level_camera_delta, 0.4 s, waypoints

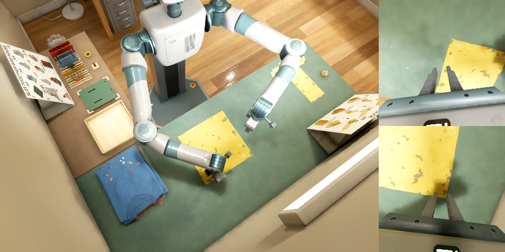R 127 1351 241, 0 100 0, 54 0 -84, 30. L 337 1293 482, 0 100 0, -59 0 -81, 32. Base. Camera 1452, 1 94 35, 100 -1 0

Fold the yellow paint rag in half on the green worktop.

R497512493500500500500 L510524457499453500500 B500500500
